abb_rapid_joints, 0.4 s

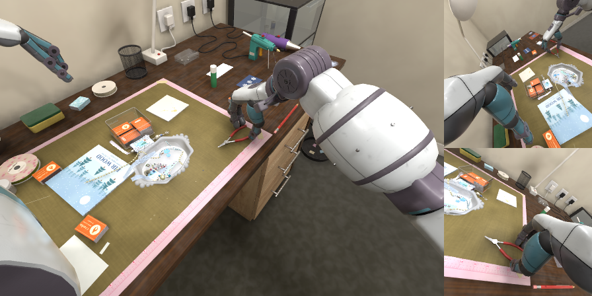R joints 98 7 -68 94 59 -71 4, 662 292 22, 0 0 -100, 28 96 0, 40, tips 22 28 153, 30 87 154, 6 88 154. L joints -8 47 89 133 89 -98 0, 317 602 209, 0 0 -100, -100 0 0, 119, tips 21 14 152, 30 -130 154, 6 -130 154. Torso joints 280. Camera 240 48 475, 53 41 -74, 61 -79 0
T_ROB_R: MoveAbsJ [97.7,6.5,-67.6,94.3,59.4,-71.5,3.7], vmax, fine, tool0;
T_ROB_R: g_MoveTo 39.8;
T_ROB_R: Set_thumb [21.6,27.5,152.5];
T_ROB_R: Set_index [29.7,87.3,153.9];
T_ROB_R: Set_middle [5.9,88.0,153.7];
T_ROB_L: MoveAbsJ [-7.8,46.8,89.1,132.9,89.3,-98.4,-0.3], vmax, fine, tool0;
T_ROB_L: g_MoveTo 119.0;
T_ROB_L: Set_thumb [21.4,13.5,151.9];
T_ROB_L: Set_index [29.9,-129.6,153.6];
T_ROB_L: Set_middle [5.8,-130.1,154.5];
Set_torso [279.9];

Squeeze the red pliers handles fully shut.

T_ROB_R: MoveAbsJ [98.3,6.4,-67.2,94.6,59.8,-72.1,4.0], vmax, fine, tool0;
T_ROB_R: g_MoveTo 41.8;
T_ROB_R: Set_thumb [21.6,28.4,152.7];
T_ROB_R: Set_index [29.7,86.5,154.1];
T_ROB_R: Set_middle [5.8,86.4,154.0];
